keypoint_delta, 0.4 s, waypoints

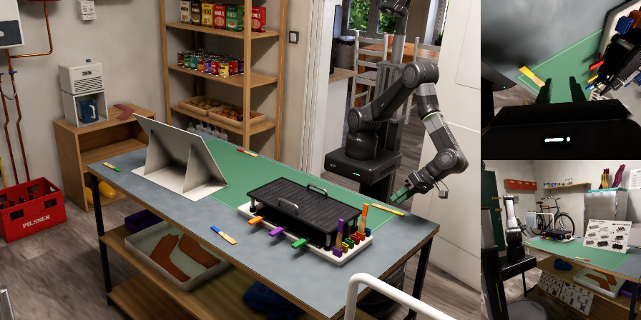R 570 785 1441, -62 77 18, -72 -45 -53, 34. Base. Camera 875, 0 40 92, 100 -1 0

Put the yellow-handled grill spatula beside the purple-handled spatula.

R524548501524464580528512559 B500500500
